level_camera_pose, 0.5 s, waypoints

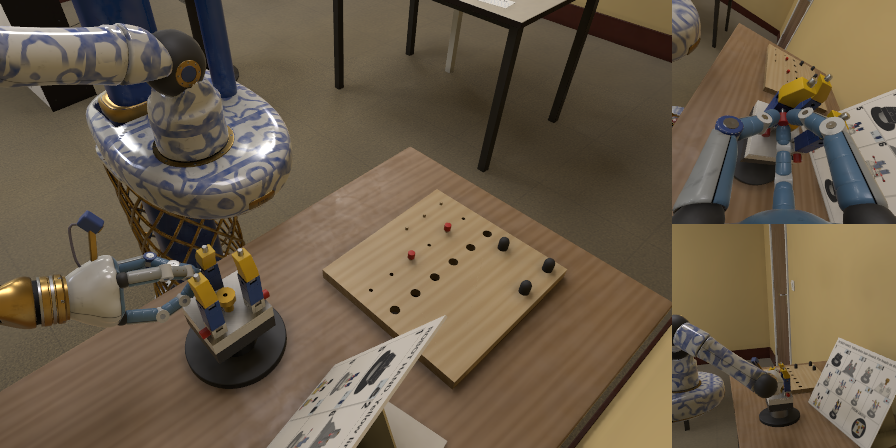R -212 540 435, 83 33 45, 48 -3 -88, 9, tips 0 -14 146, 11 6 146, -10 5 146. Base. Camera 704, -1 71 71, 100 2 0
R447635359583533545548497412009t500500500i500500500m500500500 B500500500

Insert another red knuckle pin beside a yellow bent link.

R447635359583533545548497412012t500497500i502502500m498501500
